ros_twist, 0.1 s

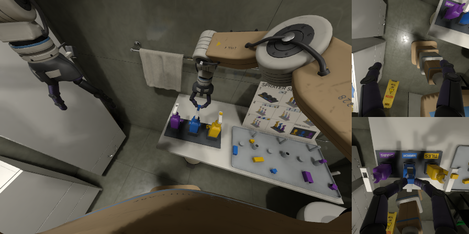R 505 -137 238, 0 -2 -100, -31 -95 2, 10, tips 0 -13 145, 0 14 146. L 343 258 426, 0 0 -100, 0 -100 0, 126, tips 0 75 146, 0 -74 147. Base. Camera 92 -1 687, 61 -2 -79, -3 -100 0

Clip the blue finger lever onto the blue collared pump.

right_twist: {linear: {x: -0.008, y: 0.000, z: -0.063}, angular: {x: 0.00, y: 0.00, z: 0.00}}
right_gripper: {position: 0.000}
right_thumb: {thumb_x: 0.000, thumb_y: 0.000, thumb_z: 0.000}
right_index: {index_x: 0.000, index_y: 0.000, index_z: 0.000}
left_twist: {linear: {x: 0.000, y: 0.000, z: 0.000}, angular: {x: 0.00, y: 0.00, z: 0.00}}
left_gripper: {position: 0.126}
left_thumb: {thumb_x: 0.000, thumb_y: 0.000, thumb_z: 0.000}
left_index: {index_x: 0.000, index_y: 0.000, index_z: 0.000}
cmd_vel: {linear: {x: 0.000, y: 0.000}, angular: {z: 0.00}}
